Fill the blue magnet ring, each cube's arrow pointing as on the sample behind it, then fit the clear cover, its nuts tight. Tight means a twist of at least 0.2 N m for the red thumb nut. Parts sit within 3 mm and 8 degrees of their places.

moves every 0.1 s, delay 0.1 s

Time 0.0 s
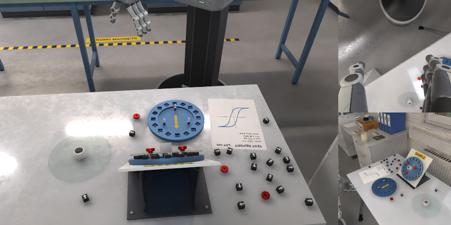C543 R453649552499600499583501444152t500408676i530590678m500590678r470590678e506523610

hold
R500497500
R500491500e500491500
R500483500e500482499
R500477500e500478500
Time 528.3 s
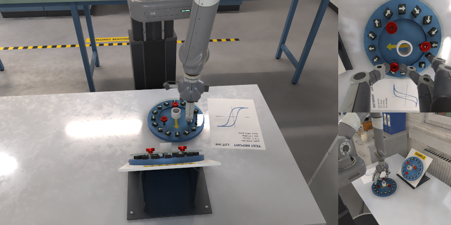C543 R518698458500600500507500600021t500476676i530595676m500520678r470595676e527532458

R500501500500500498500
R501502500
R500502499500500498500
R500502499
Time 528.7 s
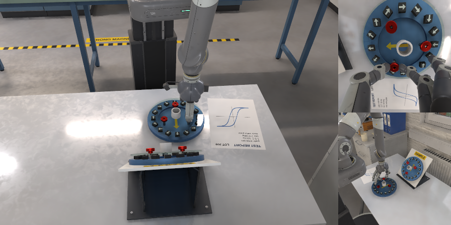C543 R518699458502600500507500600021t500476676i530595676m500520678r470595676e525533458

R500503500
R500503500
R500503500
R500503500
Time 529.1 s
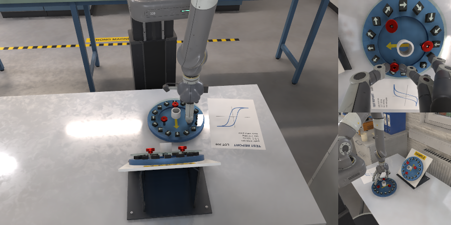C543 R518700458503600500507500600021t500476676i530595676m500520678r470595676e525534456

R500503500
R500503500
hold
hold
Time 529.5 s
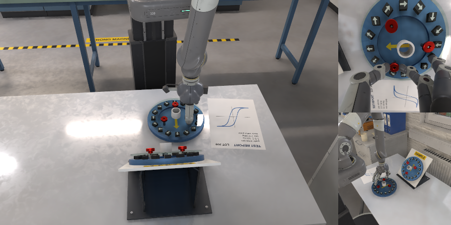C543 R518701458503600500507500600021t500476676i530595676m500520678r470595676e525535456

R500500500500514500500
R501500500500527500500e493500497
R500500500500532500500e492500497
R500500500500533500500e492500497
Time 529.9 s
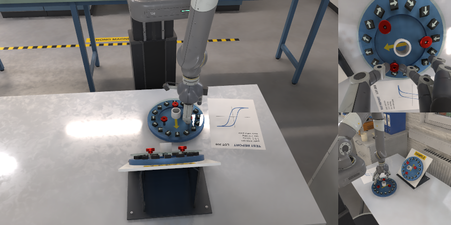C543 R518701458503600499527500596021t500476676i530595676m500520678r470595676e524535455

R501500500500533500500e492500496
R500500499500532500500
R501500499500532500500
R501500499500532500500
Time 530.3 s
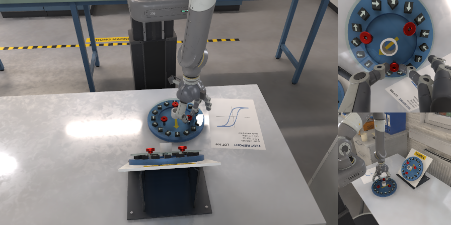C543 R518701458502600498570500571021t500476676i530595676m500520678r470595676e521535454

R501500499500532500500
R501500499500529500500
R500499499500518500500
hold
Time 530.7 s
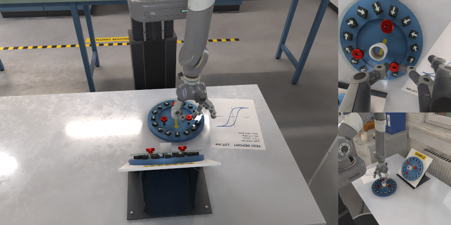C543 R519701459500600497595501530021t500476676i530595676m500520678r470595676e519535453

hold
Rt500505498m500492498
Rt500502499m500497499
Rt500499500m500501500
Rt500498500m500502500
Rt500497500m500503500
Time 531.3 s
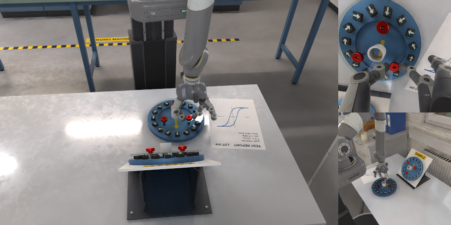C543 R519701458500600497597501525024t500475676i530595676m500522678r470595676e519535453

R500500500t500496500m500504500
Rt500496500i500502499m500504500r500502499
Rt500498500i500514493r500515492
Ri500517491m500502500r500520489
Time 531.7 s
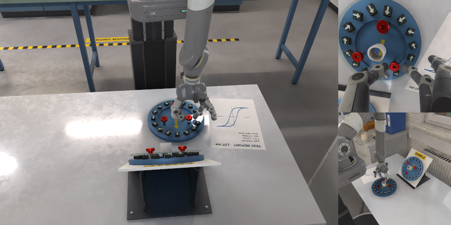C543 R519701458500600497597501526032t500471676i530596675m500526678r470595676e519535453

Ri500520488r500517490
R500500500500497500500i500517488r500515490
R500500500500483500500i500512491r500512491
R500500501500467500500i500508494r500509493
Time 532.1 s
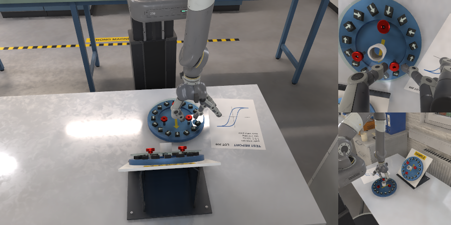C543 R519701458500600497595501531033t500471676i530619662m500527678r470618663e519535453

R500499501500459500500r500504496
R500499500500458500500
R500500500500459501500r500502498
R500500500500459501500i500501499r500505496e509500505
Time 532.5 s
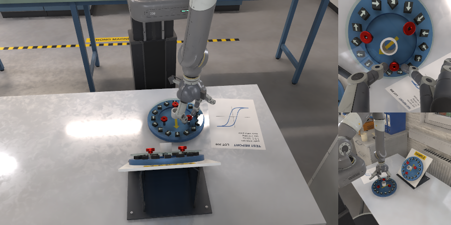C543 R518701458502600498560501580033t500471676i530623658m500527678r470621660e522534455

R500500500500459501500i500502498r500505496
R499500500500462500500r500502498
R500500500500477500500
Rr500500499
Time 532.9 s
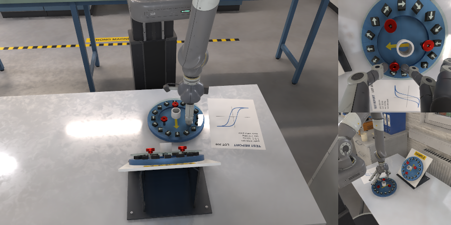C543 R518701457502600499505501600033t500471676i530623659m500527678r470624658e526535457

R500500500500500500500
Rr500504496
Rt500505500i500502498m500495500r500504496
Rr500504496
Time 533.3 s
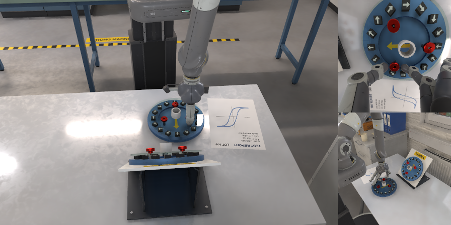C543 R518701457502600499503501600033t500471676i530623659m500527678r470621660e526535457

Rt500505500m500495500
Rt500503499i500502498m500495499
Rt500509497i500499500m500487495r500502498
Rt500514495i500496504m500480492r500498502
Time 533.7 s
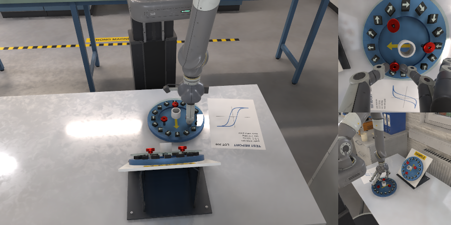C543 R518701457502600499503501600024t500475676i530622660m500522678r470620661e526535457

R500500500500503500500i500493506r500494504
R500499500500517500500i500493505m500481493r500493505
R500499500500533500500i500493505r500493505
R500500500500540500500i500493505r500492505
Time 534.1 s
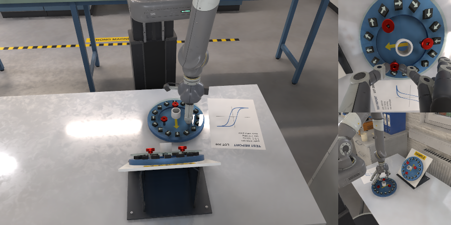C543 R518701458502600499521501598021t500476676i530613666m500520677r470613667e526535457

R500500500500541500500i500493505m500483494r500492505
R500500500500541500500t500512496r500493504
R500500500500541500500t500511496i500498501m500484494r500493504
R500500500500541500500i500501499r500494503
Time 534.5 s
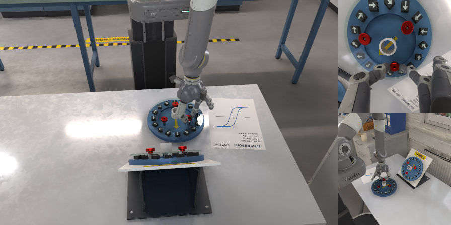C543 R518701458500600498575501566021t500476676i530606671m500520677r470604672e522535455

R500500500500537500500
R500500500500522500500i500498501r500496502
R500500500500507500500i500496502r500496501
hold
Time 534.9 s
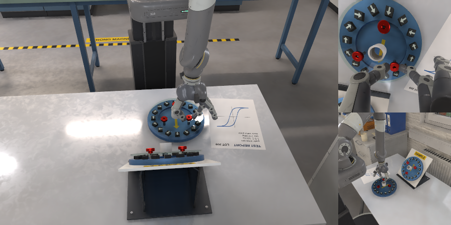C543 R519701458499600498596501527021t500476675i530606671m500520677r470598675e520535454

Ri500496502r500497501
Rt500508497m500488496
Rt500503499i500501500m500496499r500501500
Rt500499500i500502499m500501500
Rt500498500m500502500
Rt500497500m500503500
Rt500497500m500503500
Rt500497500
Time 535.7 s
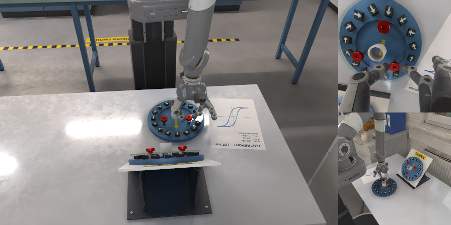C543 R519701458499600498596501527026t500474676i530604672m500523678r470596676e520535454

Ri500507496m500503500r500509495
R500500500500497500500i500514491r500517490
R500500500500483500500i500513491r500519488
R499500500500467500500i500512490r500518488
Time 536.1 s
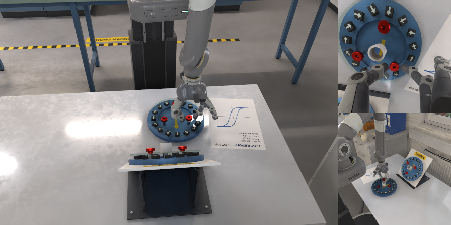C543 R519701458499600498596501529032t500471676i530610669m500526678r470604672e520535454

R499500500500459500500m500501500e505500502
R499499500500458500500i500507494r500508493
R499499500500458500500r500504496
R500500500500458500500r500503497
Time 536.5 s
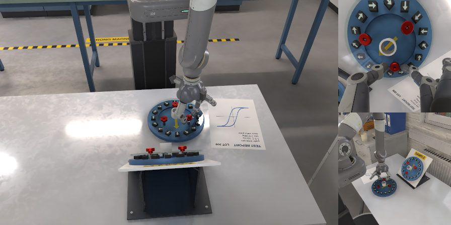C543 R518701458501600498565501576033t500471676i530622659m500527678r470621660e522535455

R501500500500459500500
R500500500500459500500
R500499500500459500500
R500499500499462500500
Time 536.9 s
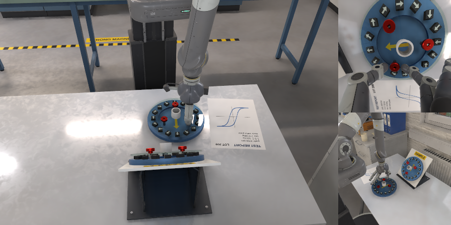C543 R518701457502600499505501600033t500471676i530625657m500527678r470624657e526535457

R500500500499477500500e508501504
hold
hold
hold
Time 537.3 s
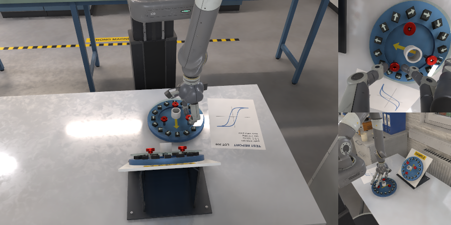C543 R518701457502600499468501595033t500471676i530625657m500527678r470624657e529535458

Rt500504500m500496500
Rt500505500
Rm500496500
Rt500504500m500496500
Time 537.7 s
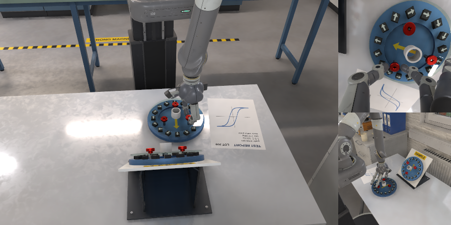C543 R518701457502600499469501595029t500473676i530625657m500525678r470624657e530535458

Rt500507498i500499501m500489497r500498502
Rt500515495i500495504m500477491r500495504
R500500500500502500500t500521491i500492507m500469485r500493506
R500500500500517500500t500517493i500492506m500473488r500492506
R500500500500534500500t500516494i500492506m500475490r500492506
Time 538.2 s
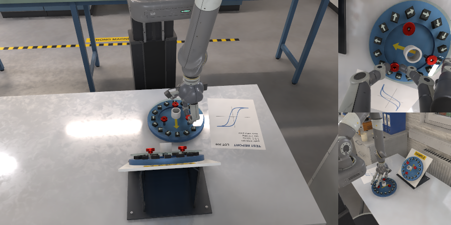C543 R518701457502600499470501595021t500477675i530620661m500521677r470620660e529535458

R500499499500541500500t500515495i500492506m500477492r500492506
R500499499500542500500t500514495i500492505m500478492r500492505
R500500499500542500500i500492505m500478492r500492505
R500500499500542500500t500512496i500492505m500480493r500492505
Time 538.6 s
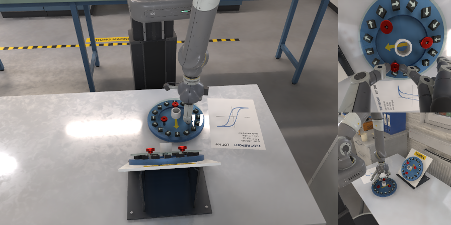C543 R518701457501600498527501596020t500477675i530611668m500521678r470611667e526535456

R500500499500541500500t500511496i500492505m500482493r500492505
R500500499500541500500t500510497i500492504m500483494r500492504
R500500499500541500500i500496502m500484494r500491504
R500500499500538500500t500509497i500497501r500493503
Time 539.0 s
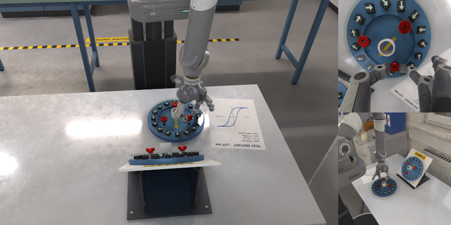C543 R518701458500600498580501560021t500477675i530601674m500521678r470601673e522535455

R500500500500524500500i500497501m500485495
hold
Rt500508497i500497501m500486495
hold
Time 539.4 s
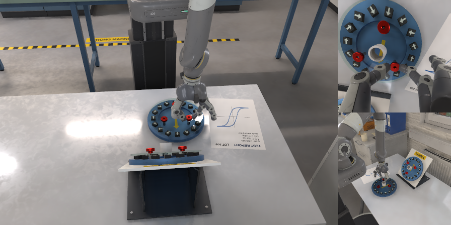C543 R518701458499600498596501526021t500477675i530596675m500521678r470595676e520535454

Rt500506498m500490497
Rt500502499i500501500m500496499
Rt500499500m500501500
Rt500498500m500502500
Rt500497500m500503500
Rt500496500m500504500
R500500500i500502499m500503500r500502499
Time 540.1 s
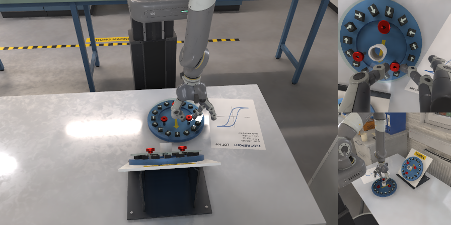C543 R518701458499600498596501527026t500475676i530596676m500524678r470595676e520535454

Ri500514492r500514493
R500500500500497500500t500498500i500517490m500501500r500520489
R500500500500482500500i500518489r500517490
R500500501500466500500i500515489r500515490
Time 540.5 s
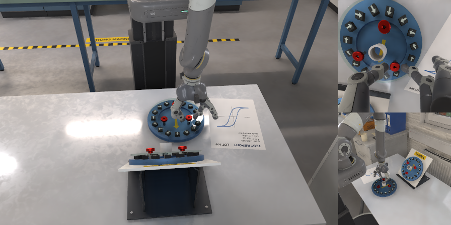C543 R518701458499600498596501529032t500472676i530607670m500527678r470606670e520535454

R500500501500460500500i500512491r500512491e504500502
R500499500500459500500r500509493e504499502
R499499499500458500500i500504496e507499504
R499500500500458500500r500502498e510500504
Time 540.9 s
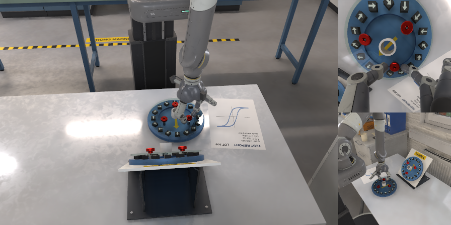C543 R518701458500600498565501576033t500471676i530623658m500527678r470623659e522535455

R500500500500459500500i500501499
R500500500500459500500i500503497
R500500500500459500500i500503497r500502498
R500500500500462500500i500505496r500503497
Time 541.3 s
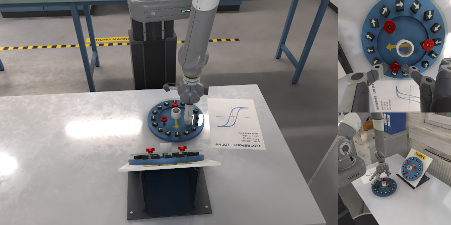C543 R518701457501600499505501600033t500471676i530621660m500527678r470622659e526535457

R500500501500477500500i500503497
R500500500500493500500
Ri500505496
Ri500503497
